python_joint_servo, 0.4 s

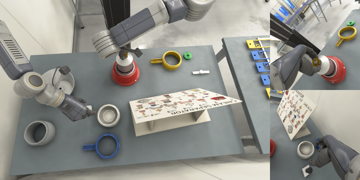R joints 77 69 -112 81 106 -38 -32, 463 -301 172, -13 24 -96, 90 44 -1, 34, tips 15 13 125, 15 81 126, 6 43 74, -10 40 66, -22 39 60. L joints -18 71 -98 64 104 -101 -133, 282 -75 212, -1 0 -100, 80 -60 -1, 28, tips 17 -24 124, 24 -66 125, 6 -67 125, -10 -43 56, -22 -41 51. Torso joints 744. Base. Camera 655 -171 791, -30 13 -94, 34 94 2
right.servo_j([1.350, 1.202, -1.955, 1.418, 1.858, -0.657, -0.558])
right.gripper.move(0.034)
right.move_thumb(0.015, 0.013, 0.125)
right.move_index(0.015, 0.081, 0.126)
right.move_middle(0.006, 0.043, 0.074)
right.move_ring(-0.010, 0.040, 0.066)
right.move_little(-0.022, 0.039, 0.060)
left.servo_j([-0.322, 1.247, -1.705, 1.111, 1.810, -1.754, -2.313])
left.gripper.move(0.028)
left.move_thumb(0.017, -0.024, 0.124)
left.move_index(0.024, -0.066, 0.125)
left.move_middle(0.006, -0.067, 0.125)
left.move_ring(-0.010, -0.043, 0.056)
left.move_little(-0.022, -0.041, 0.051)
torso.move(0.744)
base.move(0.000, 0.000, 0.000)

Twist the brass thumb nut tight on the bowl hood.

right.servo_j([1.350, 1.202, -1.955, 1.417, 1.858, -0.657, -0.558])
right.move_thumb(0.015, 0.012, 0.125)
right.move_middle(0.006, 0.044, 0.073)
right.move_ring(-0.010, 0.040, 0.067)
right.move_little(-0.021, 0.039, 0.060)
left.servo_j([-0.326, 1.248, -1.705, 1.109, 1.809, -1.757, -2.319])
left.gripper.move(0.033)
left.move_thumb(0.017, -0.021, 0.125)
left.move_index(0.024, -0.070, 0.126)
left.move_middle(0.006, -0.071, 0.125)
left.move_ring(-0.010, -0.043, 0.055)
left.move_little(-0.021, -0.041, 0.051)
